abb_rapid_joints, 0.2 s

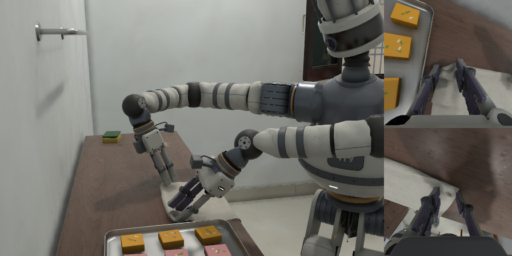R joints 118 94 77 94 -72 -101 30, 256 -466 830, -20 32 -93, -48 -85 -20, 34. L joints 104 -16 81 67 -108 -41 -121, 427 -292 831, 30 -62 -72, -62 -70 34, 34. Torso joints 416. Camera 1150 228 1238, -81 -54 -23, -55 83 -1
T_ROB_R: MoveAbsJ [117.7,94.0,77.1,94.0,-71.6,-101.2,29.6], vmax, fine, tool0;
T_ROB_R: g_MoveTo 34.0;
T_ROB_L: MoveAbsJ [103.6,-16.3,80.6,66.7,-107.7,-40.8,-120.8], vmax, fine, tool0;
T_ROB_L: g_MoveTo 33.8;
Set_torso [415.6];

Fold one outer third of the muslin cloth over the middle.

T_ROB_R: MoveAbsJ [119.6,94.1,79.2,94.0,-71.2,-104.9,31.3], vmax, fine, tool0;
T_ROB_R: g_MoveTo 46.9;
T_ROB_L: MoveAbsJ [106.1,-15.4,81.8,68.1,-105.5,-42.1,-121.2], vmax, fine, tool0;
T_ROB_L: g_MoveTo 41.9;
